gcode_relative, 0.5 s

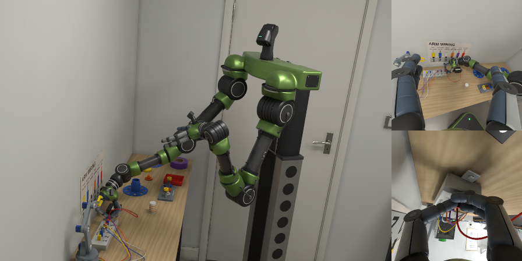R 731 -25 37, 9 62 -78, -98 -10 -20, 0, tips 0 -7 129, 12 -1 127, -12 12 131. L 500 140 495, 67 -63 -39, -63 -76 15, 126, tips 0 75 145, 12 -74 147, -12 -74 147. Base. Camera 1011 1703 1046, -35 -89 -30, -94 34 9

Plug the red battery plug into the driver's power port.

T1 G91 G1 X-0.3 Y0.3 Z0.6 A0.0 B0.0 C0.0 S16.4
T1 M100 (thumb) 0.0 -17.4 3.1
T1 M100 (index) 0.0 18.9 3.3
T1 M100 (middle) 0.0 15.9 3.3
T2 G91 G1 X-0.4 Y-0.3 Z0.2
